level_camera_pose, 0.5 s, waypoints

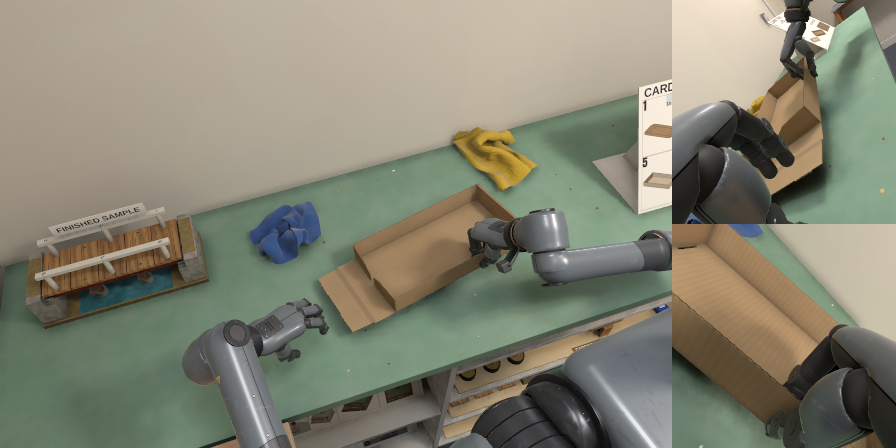R 247 960 669, 0 100 0, -56 0 83, 0, tips 17 39 123, 24 51 125, 6 51 123, -13 49 121. L -118 922 475, 27 93 24, -70 37 -62, 51, tips 17 -13 123, 27 -80 125, 6 -80 124, -16 -80 121. Camera 1027, -5 77 63, 100 7 0
R562740417500600500444500583000t500500500i500500500m500500500r500500500 L471730369527593524430537438051t500500500i500500500m500500500r500500500

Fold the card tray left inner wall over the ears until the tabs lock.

Rt507537479i498475487m500494497r501492496 L479735376540587529431549448051m500499500
